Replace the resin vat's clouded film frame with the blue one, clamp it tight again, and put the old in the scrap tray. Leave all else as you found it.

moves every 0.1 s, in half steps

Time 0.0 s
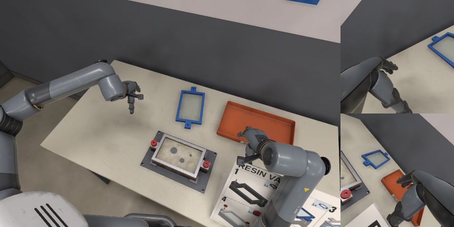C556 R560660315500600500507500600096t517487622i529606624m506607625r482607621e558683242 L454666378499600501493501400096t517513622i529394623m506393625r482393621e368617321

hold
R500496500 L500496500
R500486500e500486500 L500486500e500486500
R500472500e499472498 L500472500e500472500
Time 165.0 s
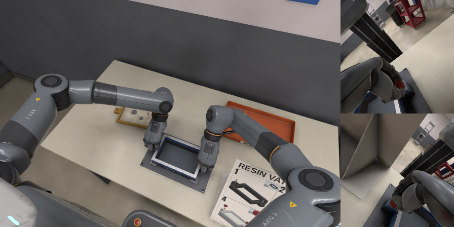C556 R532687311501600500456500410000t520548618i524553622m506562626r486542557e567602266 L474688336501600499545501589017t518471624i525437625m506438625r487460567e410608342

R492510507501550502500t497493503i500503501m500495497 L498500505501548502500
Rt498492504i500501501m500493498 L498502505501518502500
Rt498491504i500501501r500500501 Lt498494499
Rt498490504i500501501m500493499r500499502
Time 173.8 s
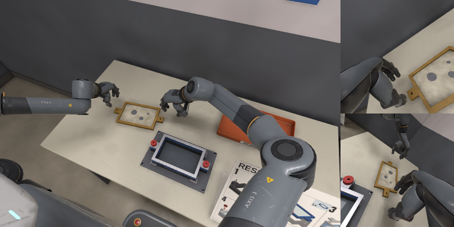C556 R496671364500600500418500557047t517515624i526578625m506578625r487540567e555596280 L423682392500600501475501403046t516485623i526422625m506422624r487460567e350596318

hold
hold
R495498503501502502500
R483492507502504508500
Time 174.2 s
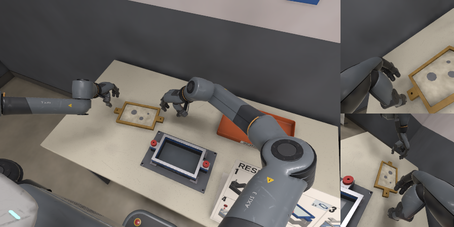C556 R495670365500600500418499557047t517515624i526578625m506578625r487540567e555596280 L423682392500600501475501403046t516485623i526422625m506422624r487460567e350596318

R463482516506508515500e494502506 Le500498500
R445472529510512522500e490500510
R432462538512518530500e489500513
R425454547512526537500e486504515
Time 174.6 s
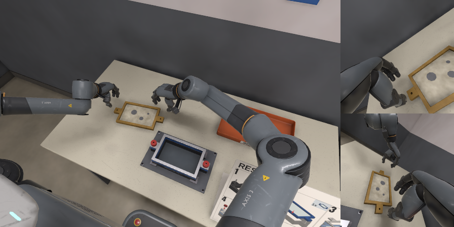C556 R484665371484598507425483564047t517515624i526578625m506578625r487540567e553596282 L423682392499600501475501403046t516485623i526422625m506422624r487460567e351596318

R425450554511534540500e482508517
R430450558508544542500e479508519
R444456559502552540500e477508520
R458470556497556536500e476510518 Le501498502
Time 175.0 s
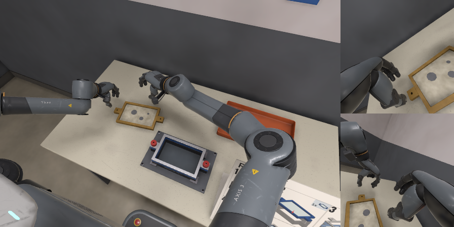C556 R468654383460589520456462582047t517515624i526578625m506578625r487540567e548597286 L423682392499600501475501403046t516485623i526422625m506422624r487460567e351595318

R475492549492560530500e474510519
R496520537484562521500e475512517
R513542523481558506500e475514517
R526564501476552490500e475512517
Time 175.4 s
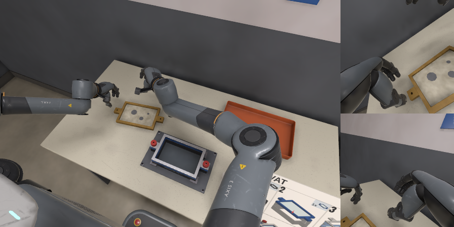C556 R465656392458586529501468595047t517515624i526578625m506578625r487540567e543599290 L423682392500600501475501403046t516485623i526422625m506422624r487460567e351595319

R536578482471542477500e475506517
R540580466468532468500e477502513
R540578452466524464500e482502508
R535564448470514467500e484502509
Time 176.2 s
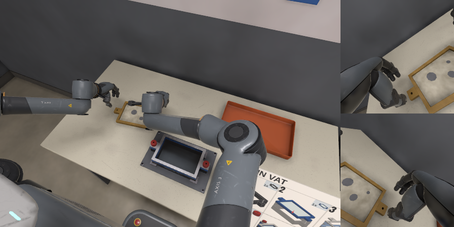C556 R480682377499600501525499597047t517515624i526578625m506578625r487540567e536600293 L423682392499600501475501403046t516485623i526422625m506422624r487460567e351595319

R503500498498500497500
hold
R500500500
hold
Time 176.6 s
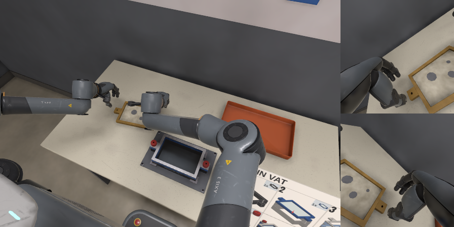C556 R480682376500600500525500597047t517515624i526578625m506578625r487540567e536600293 L423682392499600501475501403046t516485623i526422625m506422624r487460567e351595319

R500516500 L499516498
R500536500 L499536498
R499556498 L500554500
R500566500 L501564502
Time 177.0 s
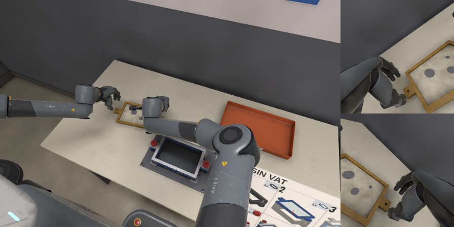C556 R480691376500600500525500597047t517515624i526578625m506578625r487540567e535605293 L423691392499600501475501403046t516485623i526422625m506422624r487460567e352599320

R500566500e484538500 L500564500
R500558500e484532500 L499558498
R499544498e485526502 L498546497500500500500
R499532498 L497532499
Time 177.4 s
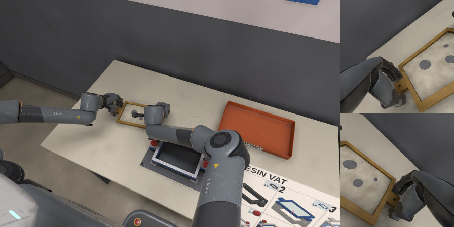C556 R480703376500600500525500597047t517515624i526578625m506578625r487540567e531612294 L423703391499600501475501403046t516485623i526422625m506422624r487460567e354607321

R499516498 L500516500
L500506500
hold
hold
R500500500t500499500i500498500m500499500 Lt500499500i500501500m500501500
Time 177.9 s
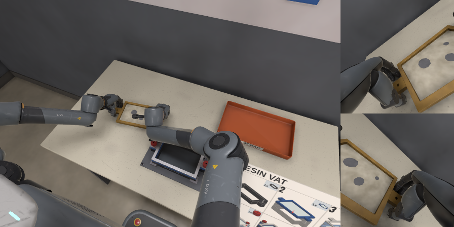C556 R480704376500600500525500597047t517515624i526578625m506578625r487540567e530614293 L423704392499600501475501403046t516485623i526422625m506422624r487460567e354608322

R500500500500498500500t500505500i499493500m500493500 L499500498500498500500t500493500i499507500m500506500
Rt500511500i499488500m500488500 Lt500488500i499512500m500512500
R500500500500502500500t500511500i499487500m500488500 L500500500500502500500t500489500i499512500m500512500
Rt500511500m500488500 L502500499t500490500i499512500m500512500
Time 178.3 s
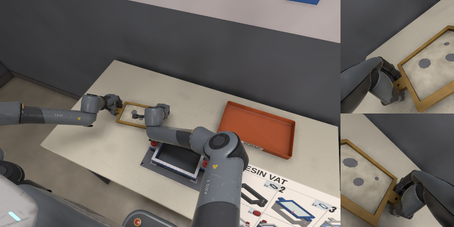C556 R480704376500600500525500597027t517523624i525567625m506567625r487540567e530614293 L423704391500600501474501403027t516476624i525432625m506432625r487460567e354608322

R500502500500502500500t500502500i500498500m500499500 L500500500500502500500t500501500i500502500m500501500
Rt501509498i500495498m500497498r500500499 Lt501491498i500504498m500503498r500500499
R500500500t502520494i499490497m500493496r500500497 L499500498t502480494i499508497m500507496r500500497
R500488500500498500500t503527491i499487495m500488494 L500486500500498500500t503474491i499512496m500511495
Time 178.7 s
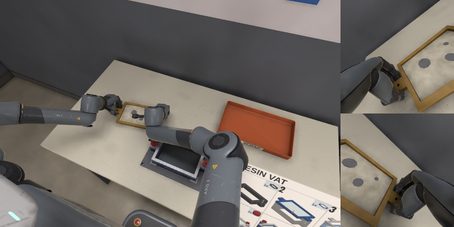C556 R480704376500600500526500597025t516525624i525566625m506566625r487540565e530614293 L423704391500600501474501403025t516475623i525433625m506433624r487460565e354608321

R501470502t503525492r500500497 L498470501t503475492r500500497
R500456500t503526492i499484495m500486495r500500497 L501456502500500500500t503475492i499515496m500513495r500500497
R499450498r500500497 L502450499r500500497
R499446498r500500497e511464503 L502446499r500500497
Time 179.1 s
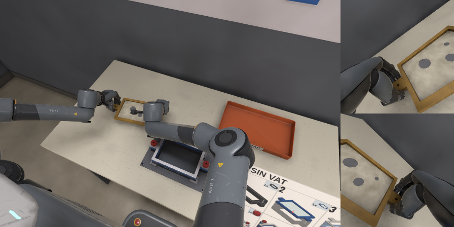C556 R480695376500600500525500597024t516525624i525565625m506565625r487540561e533609293 L423694391500600501475501403024t516474623i525434625m506434624r487460561e352603320

R500448500e512466500 L502452499
R500468500m500487495r500501497e505480502 L503468501r500499497
hold
hold
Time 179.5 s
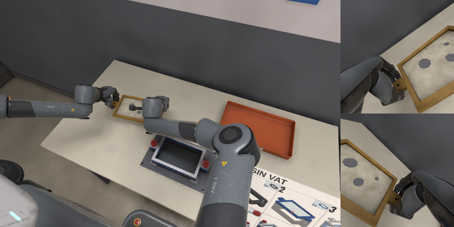C556 R480690376500600500525500597024t516525624i525565625m506565625r487541558e535605293 L423689391500600501475501403024t516475623i525434625m506434624r487459558e351599319

Rr500501499 L500500500r500499498
B501500499
R499498498 B507500489
Rr500501499 B517500472
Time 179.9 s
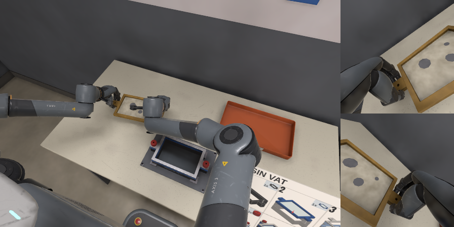C556 R483689377501600501527499596024t516525624i525565625m506565625r487542557e535605294 L426689393500600502473501404024t516475623i525434625m506434624r487458557e352599321

R505502504 L506502503 B527499453
R511506507 B533498442
L513504506 B533498442
B528499453
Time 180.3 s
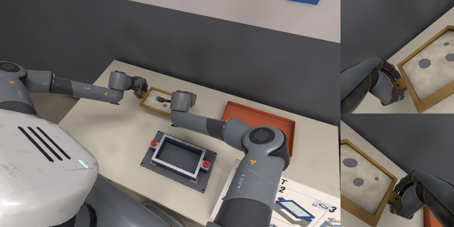C556 R514690382500600500542500591024t516525624i525565625m506565625r486543556e551605291 L461690408500600501458500409024t516475623i525434625m506434624r487458556e374600346

B517499472
R487490490 L488492492
R483490493 L484492491
R488492495 L488494492
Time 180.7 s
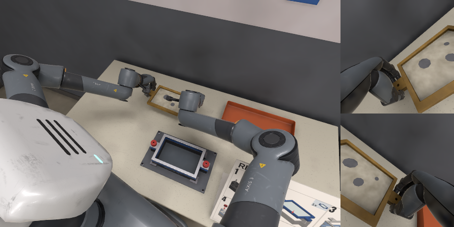C556 R519689382500600500545500589024t516525624i525565625m506565625r486543556e555605289 L466689408500600501455501411024t516475623i525434625m506434624r487458556e382599354

R497498500500500500500
hold
hold
hold
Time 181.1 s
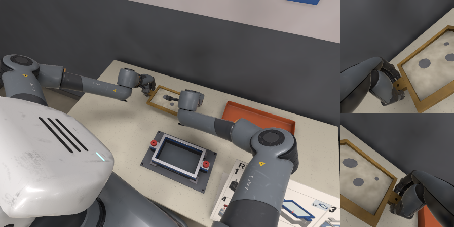C556 R519690382500600500545500589024t516525624i525565625m506565625r486543556e555605290 L467690409500600501455501411024t516475623i525434625m506434624r487458556e381599353

hold
hold
hold
R533500489 L533500489
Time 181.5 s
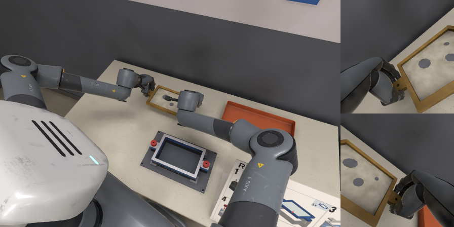C556 R519689382500600500544500590024t516525624i525565625m506565625r486543556e555605290 L466689409500600501455501411024t516475623i525434625m506434624r487458556e381599353

R566500479500498500500 L565500477500498500500
R592498472500496500500e551484458 L588498467500496500500
R601498469e550482453 L596496463
R601498469500496500500e547484450 L599496464501498501500
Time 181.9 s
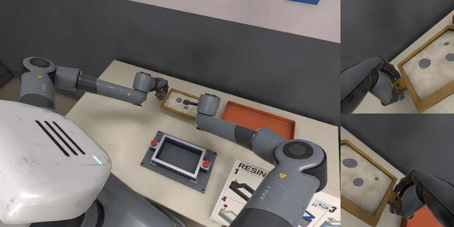C556 R539689376500600500543500590024t516525624i525565625m506565625r486543556e565602281 L486689402500600501457501410024t516475623i525434625m506434624r487458556e390606358

R598502466499496501500e543488452 L599498463500496500500
R600502468e538490450 L597498462500496500500
R598500469500496500500e533488452 L597498462
R601502469e527486455 L600500459500498500500
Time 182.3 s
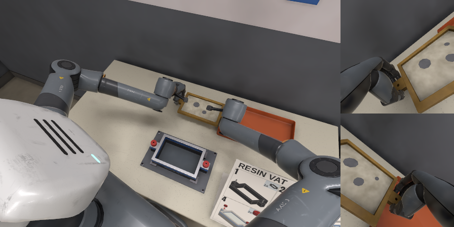C556 R561690370500600500540500592024t516525624i525565625m506565625r486543556e574599271 L507689394499600501459500409024t516475623i525434625m506434624r487458556e407613363

R602502471500496500500e522488462 L600500459501496499500
R602500471e520490466 L602502458501496499500
R605498471500496500500e517488468 L603498459500496500500
R604500469e513488472 L603496459
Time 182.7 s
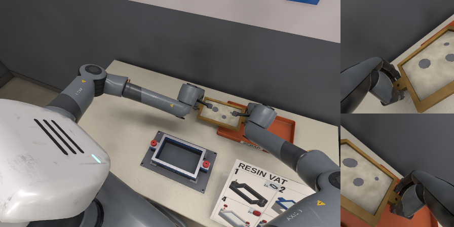C556 R584690363500600500538500593024t516525624i525565625m506565625r486543556e578597263 L529689386499600501462500407024t516475623i525434625m506434624r487458556e428619363

R605500468500496500500e508486479 L602496458501498499500
R603498468e503482492 L600496459501496499500
R601498469500498500500 L597496462
R604498469501496499500e500498500 L597498462501498499500
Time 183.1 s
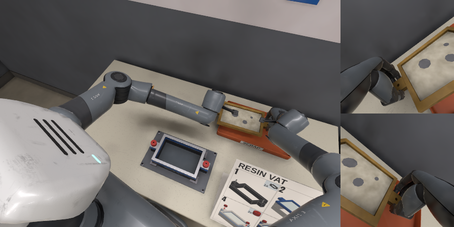C556 R607690357499600500535500594024t516525624i525565625m506565625r486543556e579594261 L551689378499600501464501407024t516475623i525434625m506434624r487458556e449622357

R600498471e505522490 L594500465501496499500
R584500471499498499500t504527492i499486496 L583502470
R564504476 L564506476
R533502486 L532504488
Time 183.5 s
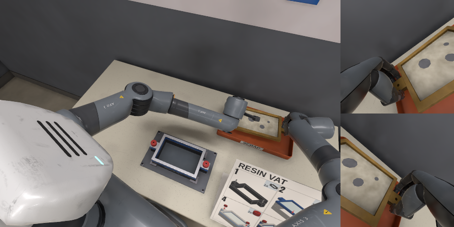C556 R624691351500600500534500594024t516525624i525565625m506565625r486543556e580599259 L568690371499600501466501406024t516475623i525434625m506434624r487458556e468623345

L509500498
hold
R497496503
hold
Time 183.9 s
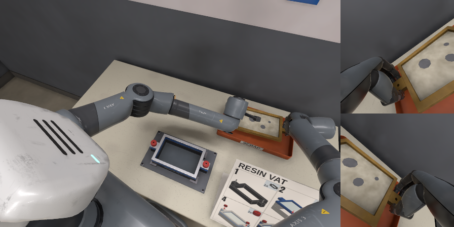C556 R623691352500600500534500594024t516525624i525565625m506565625r486543556e580600259 L568690372500600501466501406024t516475623i525434625m506434624r487458556e469623344

hold
L501500499
L501500499
hold
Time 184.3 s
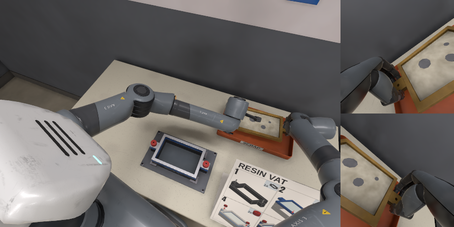C556 R624691351500600500534500594024t516525624i525565625m506565625r486543556e580600259 L568690372500600502466501406024t516475623i525434625m506434624r487458556e469623344

hold
hold
R499522501 L500522500e505502493
R499544501 L499546501
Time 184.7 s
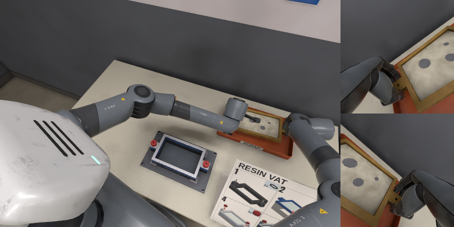C556 R624694351500600500534500594024t516525624i525565625m506565625r486543556e579601260 L568694372500600502466501406024t516475623i525434625m506434624r487458556e470624343

R499550501 L499550501
R500544500 L500542497
R499532499 L500532497
R499520499 L500520497
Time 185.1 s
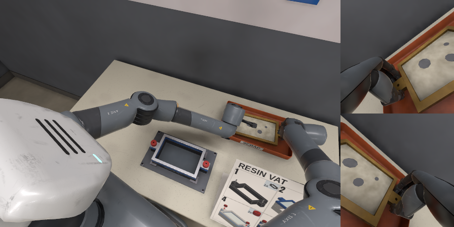C556 R624703351500600500534500594024t516525624i525565625m506565625r486543556e578609262 L568702372500600501466501406024t516475623i525434625m506434624r487458556e471628339

R497508500 L500510497
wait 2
R499500501
Lt504474492m500512496r500499500
hold
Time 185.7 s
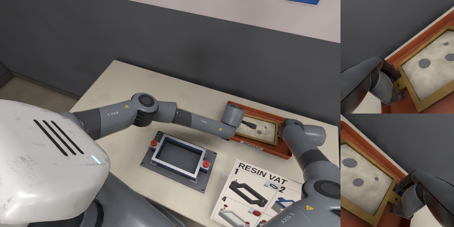C556 R624703351500600500534500594024t516524624i525565625m506565625r486543556e577610262 L568703371500600502466502406024t516475623i525434625m506434625r486458556e472629338

Rt504521494i499489497m500490496 Lt503480495i499511497m500509497
R499500501500498500500t501507499i500496499m500497499 L500500500499498501500t501493499i500504499m500503499
Rt500499500i500501500m500501500 Lt500501500i500499500m500499500r500501500
Rt500499500i500501500 Lt500501500
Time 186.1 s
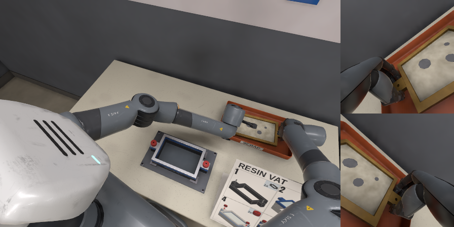C556 R624703351500600500533500594028t516522624i525566625m506566625r486543556e577611262 L568703371499600501467501406027t516477624i525433625m506433625r487458556e472628338

Rt500499500i500502500m500502500 Lt500501500i500498500m500498500
R499500499500502500500t500498500i500502500m500502500 L500500500500502500500t500502500i500498500m500498500
R500496500t500496500i501507500m500506500r500499502 L500496500t500505500i501493500m500494500r500500502
R503474500t501491499i501514499m500511499r500499505 L500474500t501509500i501488500m500491500r500501505
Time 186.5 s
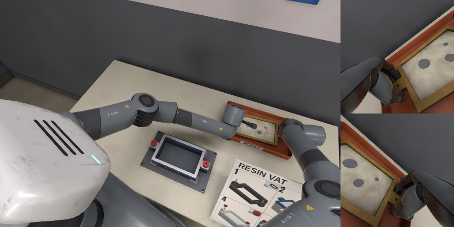C556 R624703352500600500534500594035t516519624i526571625m506571625r487542558e577610262 L568702371499600501466501406035t516480624i526428625m506428625r487458558e472628338

R504446499t501494499i501510499r500498506e512456487 L500444500t501506500i501491500r500502506
R502416496t500497500i500505500m500505500r500498506e517434477 L499418499i500496500r500501506
R495398494r500499505 L496400496r500500505
R491390490t500501500i500499500 L492394491e483450539
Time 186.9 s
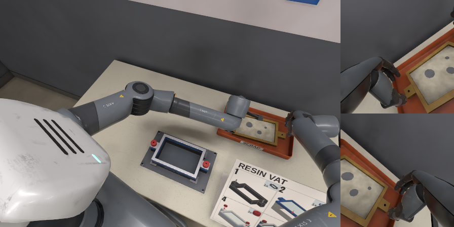C556 R624684351501600500534499594048t517515624i526579625m506578625r487540565e581597257 L568684371500600501466501406046t517485624i526421625m506422625r487460565e469622345

R488396484r500500502e510428457 L488398487r500500502e481452536
R483426475e505442458 L482426476e479470527
R476458470r500500501e504458459 L479456470r500500501e479486519
R483484481 L484482479e488494511
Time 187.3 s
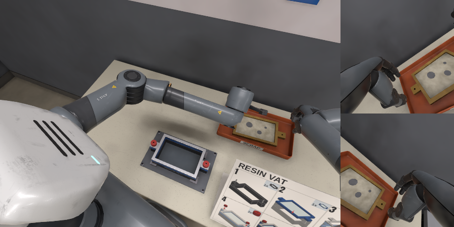C556 R620670346501600500534499594046t517516623i526578625m506578625r487540566e582584248 L564670366500600501466501406046t517485624i526422625m506422625r487460566e464615351

R495494494
hold
hold
hold
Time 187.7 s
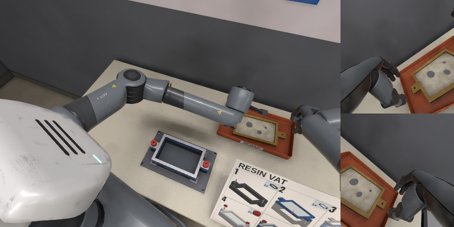C556 R620670345500600500534500594046t517516623i526578625m506578625r487540567e582584247 L564670365499600501466501406046t517485624i526422625m506422625r487460567e464614352

hold
hold
R497498500 L497500500
hold
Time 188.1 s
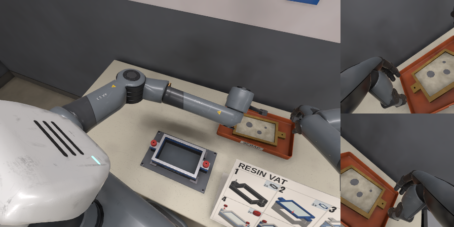C556 R619670345500600500534500594046t517516623i526578625m506578625r487540567e582584247 L564670365499600501466501406046t517485624i526422625m506422625r487460567e464614352

R500500500
hold
hold
hold
